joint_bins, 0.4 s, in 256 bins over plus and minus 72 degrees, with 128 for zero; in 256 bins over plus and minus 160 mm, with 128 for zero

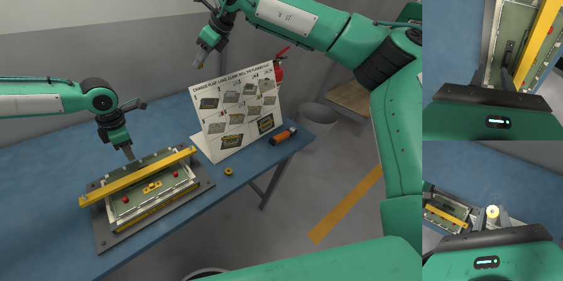R joints 107 30 -88 79 -74 71 -7, 719 -77 1180, 29 44 -85, 84 -54 1, 28. L joints 116 41 -119 111 105 -72 -4, 539 188 976, -1 0 -100, -92 -40 1, 39. Torso joints 604. Base. Head -10 45. Camera 136 -14 1397, 69 -12 -71, -17 -98 0

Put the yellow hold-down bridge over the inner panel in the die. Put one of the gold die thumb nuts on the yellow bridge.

131 135 127 160 127 123 146 0 127 129 128 124 127 128 124 89 128 128 128 128 128 128
